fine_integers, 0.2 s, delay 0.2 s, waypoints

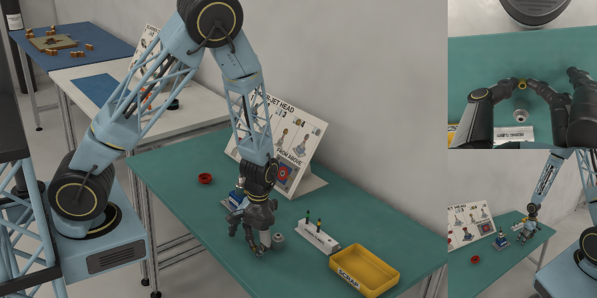R 506 -75 830, 0 0 -100, 0 100 0, 12, tips 0 -19 175, 30 95 176, 0 17 177, -30 100 175. Camera -50 -953 1734, 40 78 -48, 89 -46 0
50630,-7487,82999,-69,-31413,-12,1236,0,-1898,17504,3034,9487,17603,0,1669,17736,-3034,9995,17459

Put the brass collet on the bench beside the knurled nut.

50643,-7484,82782,-72,-31418,-22,0,0,-1180,17295,3034,9533,17602,0,358,17231,-3034,9963,17476
